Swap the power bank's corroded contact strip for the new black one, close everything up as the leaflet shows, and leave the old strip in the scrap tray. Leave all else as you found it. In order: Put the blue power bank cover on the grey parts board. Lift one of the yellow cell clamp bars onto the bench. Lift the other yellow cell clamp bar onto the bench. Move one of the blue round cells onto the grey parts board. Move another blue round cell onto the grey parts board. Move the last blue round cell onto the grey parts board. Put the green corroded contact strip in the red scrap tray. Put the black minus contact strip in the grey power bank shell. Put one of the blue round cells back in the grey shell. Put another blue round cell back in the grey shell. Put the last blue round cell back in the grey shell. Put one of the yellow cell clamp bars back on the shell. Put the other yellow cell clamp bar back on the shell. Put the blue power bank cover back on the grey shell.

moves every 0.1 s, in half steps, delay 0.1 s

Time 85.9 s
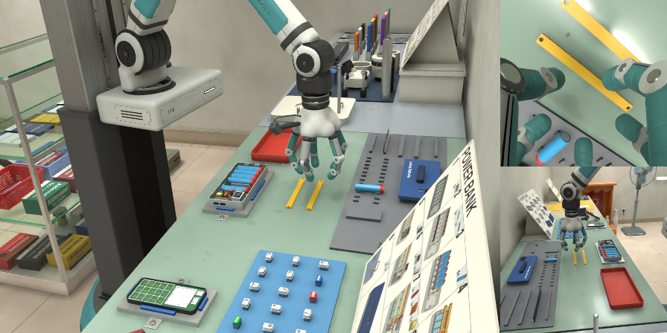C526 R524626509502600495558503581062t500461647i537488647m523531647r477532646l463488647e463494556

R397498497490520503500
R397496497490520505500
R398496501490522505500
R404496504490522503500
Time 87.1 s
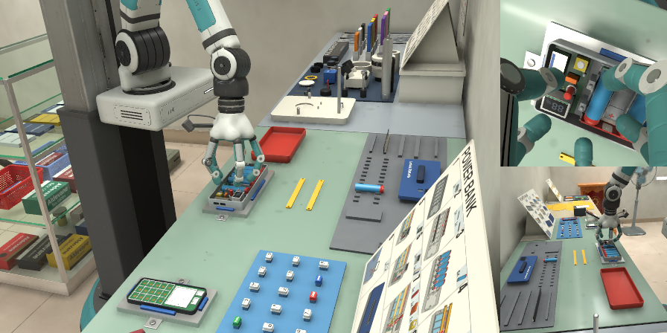C526 R480627509494598480581516556062t500461647i537488647m523531647r477532646l463488647e443484565

hold
R498508500
R498516500500502500500
R500516500
R500512500
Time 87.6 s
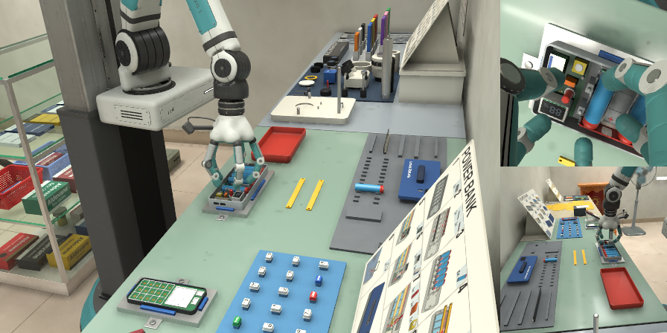C526 R480630509493598481582517556062t500461647i537488647m523531647r477532646l463488647e445485563

R500508500
R498506500
R498506498
R498506500t500502500i498501500m499498500r501499500l502501500
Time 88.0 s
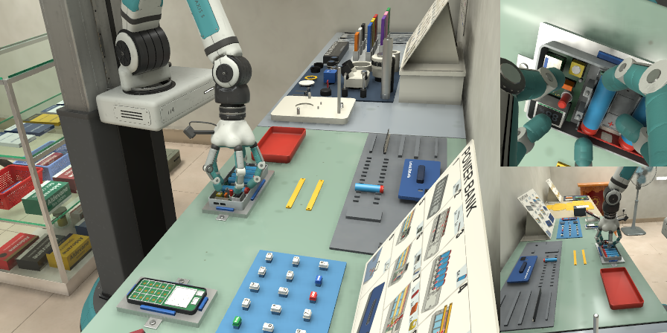C526 R480632508493598481581517556061t500461647i536488646m523531647r477531646l463488647e446485561

R498506500t500506500i495502500m497495500r503497500l505502500
Rt500509500i492503501m495493500r504494501l508503500
R500506502t500511500i490504501m493491500r506492501l510503500
Rt500511500i501500500m493490500r499501500l512504500
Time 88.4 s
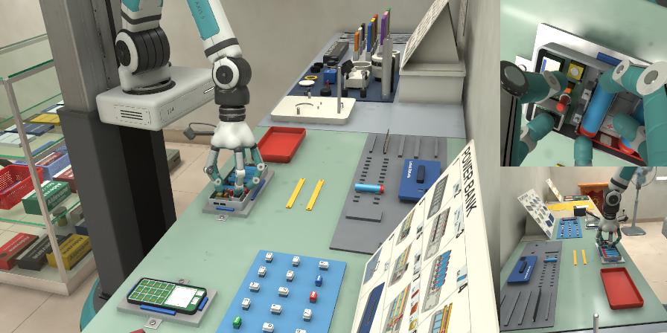C526 R480632509493598481582517556052t500468647i534488647m519526647r478529647l468490647e446485561

Rt500511500m493490500l512504500
R498506498t500511500m493490500r500503499l513504500
Rt500506499m496495499l512504499
Rt500505500m498498499r500501500l507503499
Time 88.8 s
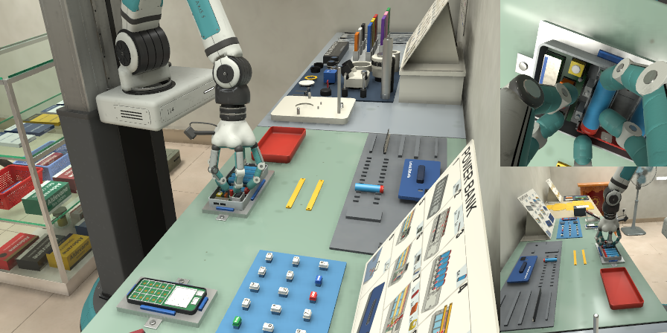C526 R481632509494598480582517555035t500482647i536487647m513517648r477530647l478492648e446485562

Rt500501500i498502500m496496498r501499500l504502498
Rt500506497i490504496m492490494r506493497l510504494
Rt500505497i490504497
hold
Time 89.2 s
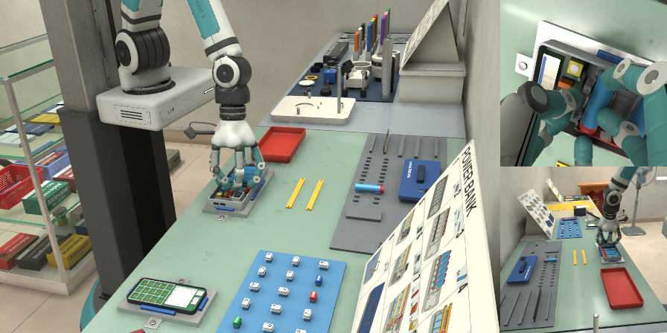C526 R481632509494598480581516556028t500487645i534487646m510515647r478528646l486495644e446486561

Rl503501499
hold
hold
hold
hold
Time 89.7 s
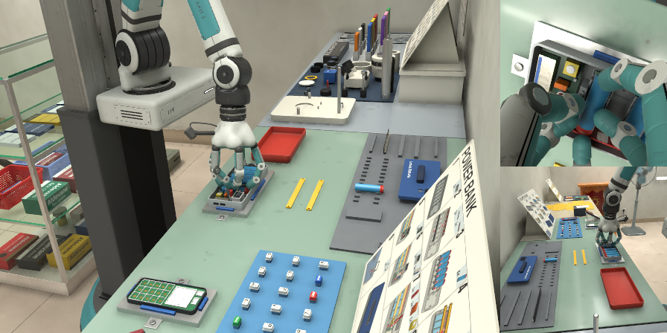C526 R481632509494598481582516556027t500488644i534486646m510515646r478528646l488496643e446486561

hold
hold
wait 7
R496498494t500499500m496493496l501500500
R496492494t500495501i492505499m499497498r507494499l497499501
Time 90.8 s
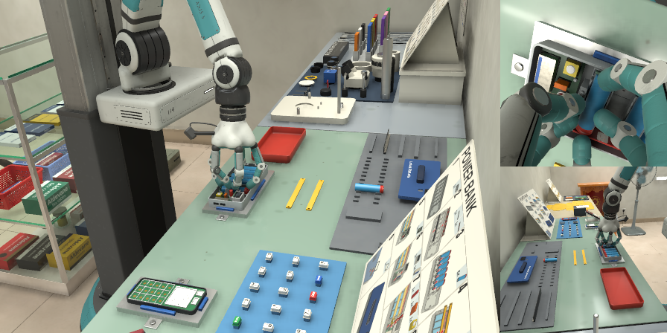C526 R481632509494598481582516556027t500488644i534486646m510515646r478528646l488496643e446485561

R498490498494500502500t500488502i493505499m504504499r506495500l489496502
R500490500490500503500t500482502i498502500m510514502r501500501l483495503
R500492502492500503500t500482502i505499501m512516503r497504502l482494503
Rt500484501i509497501m511514502r494507501l484495502
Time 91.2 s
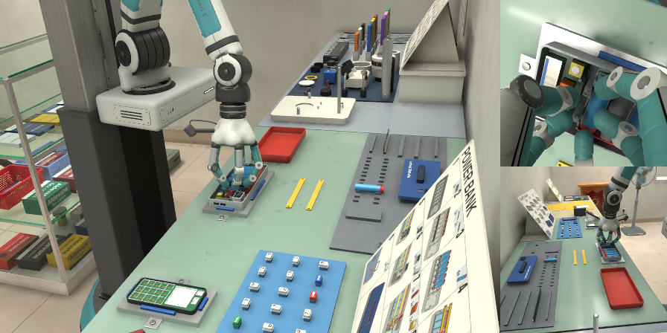C526 R481630509492597476581520555041t500471646i529490646m516522646r482525646l474492646e446485563

Rm507510501r495507501l489496501
Ri505498500l493498500
Rt500498500
Rr499501500
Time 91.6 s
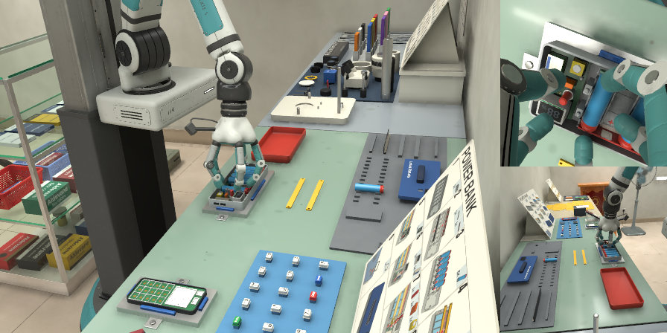C526 R481630509492597476581521555061t500462647i536488647m522531647r478531647l463488647e446485563

Ri501500500
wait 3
R498504498
R498506498
R500506500
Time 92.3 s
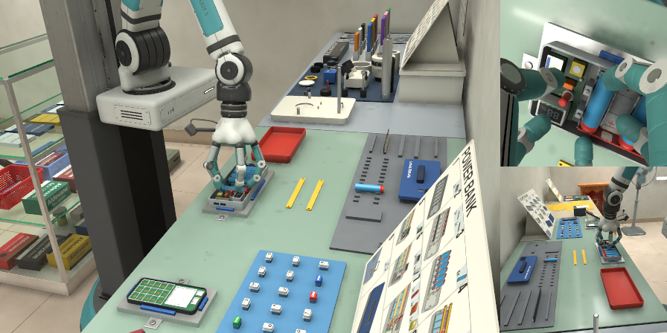C526 R481631509492597476581521555062t500461647i537488647m523532647r477532647l463488647e446485563

R500506500
R498504500
R498504500t500502500i499501500m499498500r501498500l502501500
R498506502t500506500i495502500m497495500r503496500l506502500
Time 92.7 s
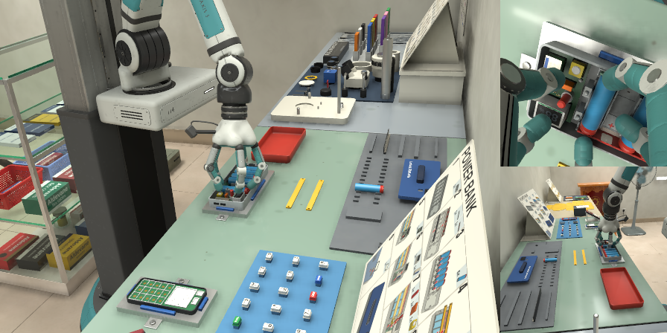C526 R481632509492597476581520555060t500462647i537488646m522531647r478531646l463488647e447485562

Rt500509500i492503500m495493500r505493500l509503500
R498506502t500511500i490504500m494491500r500501500l511503500
Rt500502499i496502499m498497499r504497499l503501499
R498504498t500501498i493504497m497496497r507494497l504501497
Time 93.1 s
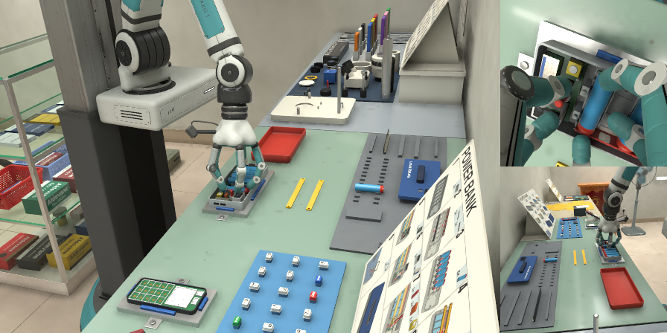C526 R481632509492597476581520555047t500471646i533487647m517523646r476529647l472491646e447485562

Rt500500497i493504496m498497496l503501496
Rt500503498i491505496m497496497r509492496l505501497
R498502498i489505496m498497498r508492496l504501498
Rt500503499i488506495m498497498r509491495l504501498
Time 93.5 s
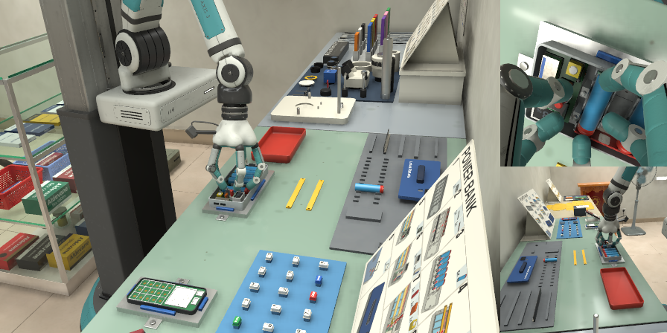C526 R481632509492597476581520555041t500473644i534487646m514519643r477528646l477492643e447486562

Rt500503499i487506495m498497498r510490495l504502498
Rt500503499i486506495m498497499r511489495l504502499
Rt500503499i484507494m498497499r512488494l504501499
Ri483507493m498497498r512487493l504501498
Rt500503499i482508493m497496498r513486493l504501498
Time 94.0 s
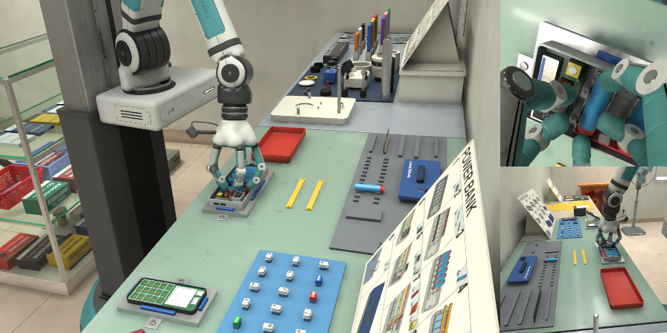C526 R481632509492597476581520555036t500477643i534487646m511516641r477528646l482494641e447486562

Rt500503499i481508492r514485492l504501498
Rt500503498i480508491m498497498r515484491
Ri479509490m498497498r516483490l503501498
Rt500502498i478509490m498497498r516482490l503501498
Rt500502499i477510489r517481489l503501498
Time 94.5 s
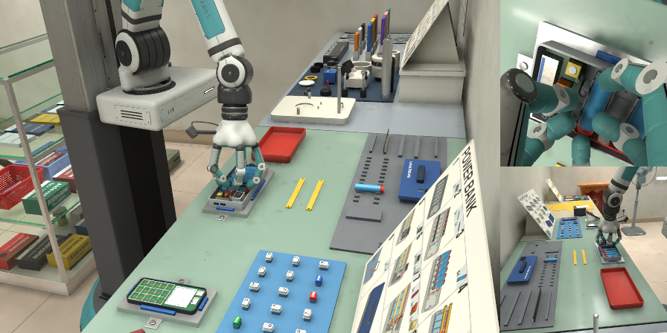C526 R481632509492597476581520555029t500481640i534487646m508511638r477527646l487495638e447486562

Rt500502499i476510488m498497498r518480488l503501498
Rt500503499i475511487m498497498l503501498
Ri474511487m498497498r519479487l503501498
Rt500503499i473512486r520478486l503501499
Rt500502499i472512486m498498499l503501499
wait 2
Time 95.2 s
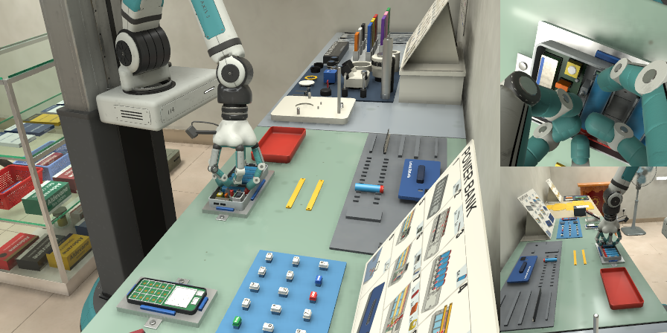C526 R481632509492597476581520555023t500485639i533486646m505507635r476527646l492497636e447486562

Rt500498501i476511488m502502502r518481488l497499502
Rt500501499i471512484m500499499r521477484l501501499
Rt500502499i470513484m499498498r522476484l503501498
Rm498497497
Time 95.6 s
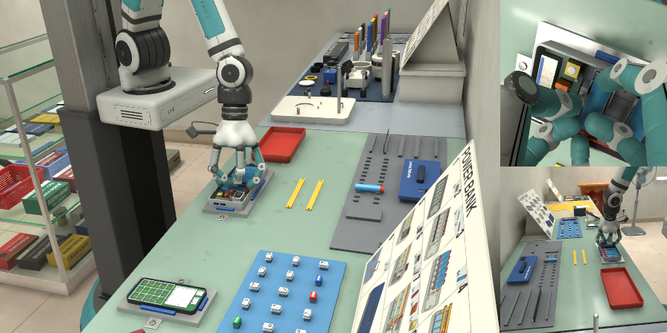C526 R481632509492597476581520555023t500485638i533486646m505506635r476526646l492498635e447486562

Rr522476483
Rm499499499
Rm499499500
hold
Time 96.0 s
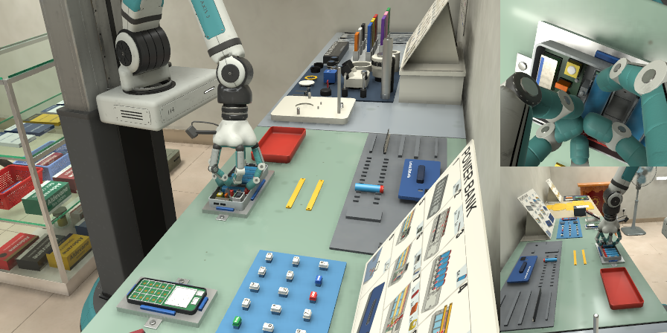C526 R481632509492597476581520555021t500486638i533486646m504506634r476526646l493498635e447486562

hold
Rm499499499
hold
hold
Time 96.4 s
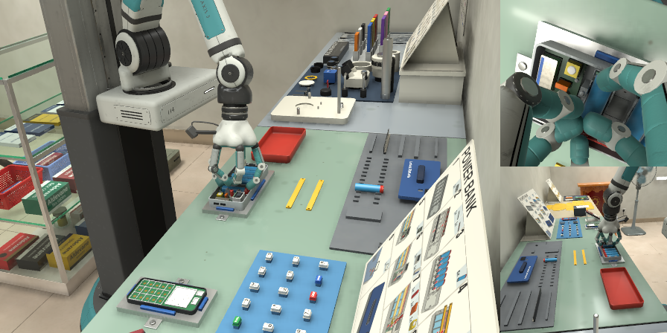C526 R481632509492597476581520555021t500486638i533486646m504505635r476526646l493498635e447486562

hold
hold
hold
hold
hold
